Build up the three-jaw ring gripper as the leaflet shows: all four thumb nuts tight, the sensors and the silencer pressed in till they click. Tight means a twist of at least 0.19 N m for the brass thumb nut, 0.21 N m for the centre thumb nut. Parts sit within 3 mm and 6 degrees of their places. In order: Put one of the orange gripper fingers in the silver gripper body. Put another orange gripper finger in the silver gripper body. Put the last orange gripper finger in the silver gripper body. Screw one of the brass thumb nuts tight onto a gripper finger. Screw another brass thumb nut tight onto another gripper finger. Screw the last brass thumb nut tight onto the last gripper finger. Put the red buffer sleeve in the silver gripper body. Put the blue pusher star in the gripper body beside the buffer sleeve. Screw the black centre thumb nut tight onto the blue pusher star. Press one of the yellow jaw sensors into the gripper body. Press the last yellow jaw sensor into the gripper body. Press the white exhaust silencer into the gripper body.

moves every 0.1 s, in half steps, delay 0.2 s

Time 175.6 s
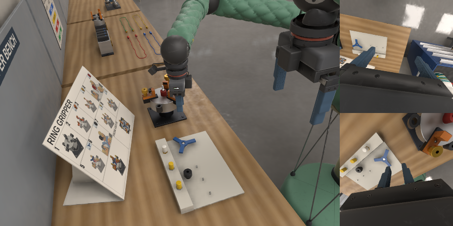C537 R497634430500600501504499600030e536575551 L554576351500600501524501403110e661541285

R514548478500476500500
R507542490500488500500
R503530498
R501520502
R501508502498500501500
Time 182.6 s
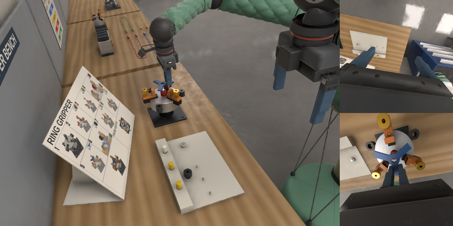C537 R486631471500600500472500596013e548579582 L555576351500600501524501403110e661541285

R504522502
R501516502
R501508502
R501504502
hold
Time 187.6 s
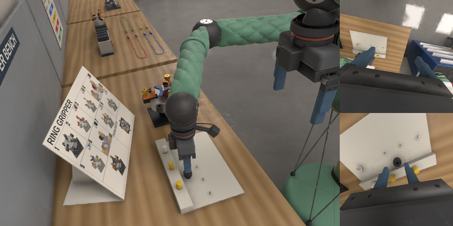C537 R498652383500600500508500400043e530595506 L555576351500600501524501403110e661541285

R502514499
R502528499
R502536499
R503534500
R501526502
R502514503
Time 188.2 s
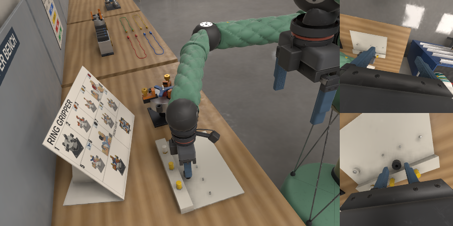C537 R498658382500600500508500400043e529599506 L555576351500600501524501403110e661541285

R502504503
hold
R501496502500500500460
R501496502500500500460
R503496500500500500460
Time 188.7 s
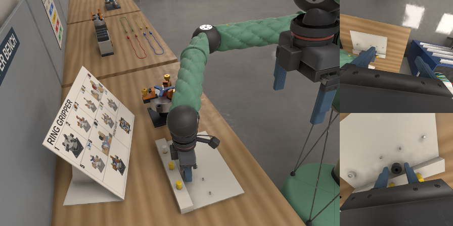C537 R498662382500600500508500400043e529601506 L555576351500600501524501403110e661541285

R501498502500500500460
R501496502500500500490
R502496503500500500490
R502496503500500500490
hold
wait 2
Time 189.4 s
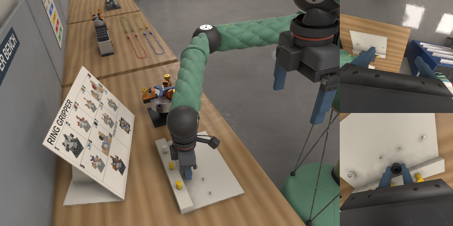C537 R498662382500600500508500400027e529601505 L555576351500600501524501403110e661541285

hold
R501490502
R501480502
R502462503
R502448503e503476490
R500436510498498501500
R498426521500496500500
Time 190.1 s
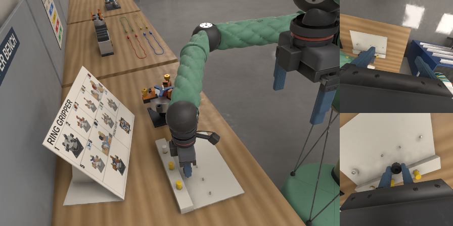C537 R498657382500600500508500400027e529599505 L555576351500600501524501403110e661541285

R493424542500492500500
R489428561500488500500
R484440582499484498500
R482452599500482500500
R478462614500478500500
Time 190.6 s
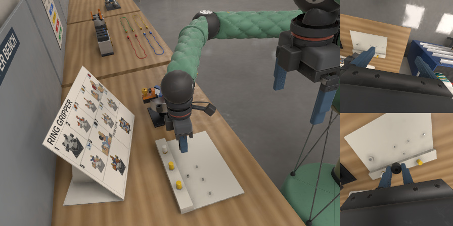C537 R496638393500600500515500401027e530589513 L555576351500600501524501403110e660541285

R477468624502476499500
R476472625502476499500
R475470628500476500500e516500596
R476470629500476500500e519496589
R477470627502474499500e522500583
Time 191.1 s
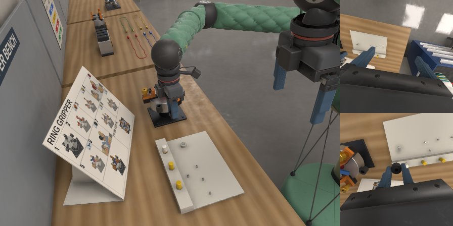C537 R489630424500600500536500407027e532586540 L555576351500600501524501403110e661541285

R477474624502476499500e524506579
R478478618500478500500e524506571
R481486602500480500500e523510564
R484494582500484500500e517512544
R488502562502488499500e513514532
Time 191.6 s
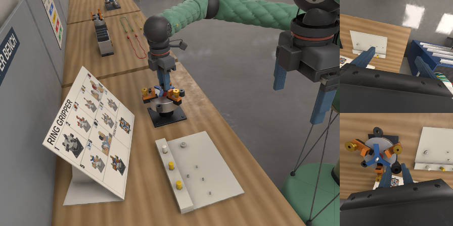C537 R482623457500600500556500417027e539585567 L555576351500600501524501403110e661541285

R492508547502492499500e508510519
R497510527500494500500e501508504
R500510510e497514500
hold
R503502500
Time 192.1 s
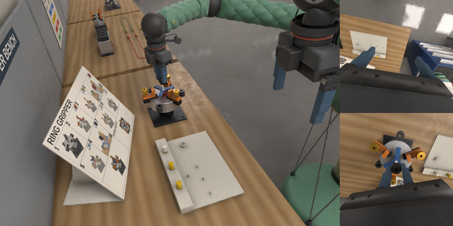C537 R480625470501600500563500423027e544587578 L554576351500600501524501403110e661541285

R503498500
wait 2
R501500502
R501502502
R501506502
R501508502
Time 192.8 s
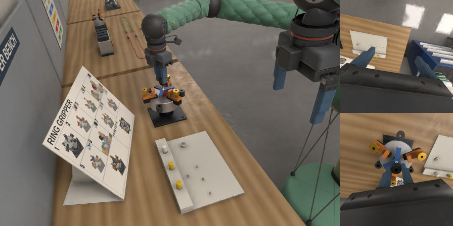C537 R480626470500600500563500423027e544588578 L555576351500600501524501403110e661541285

R503510500
R503510500
R502510503
R502506503
hold
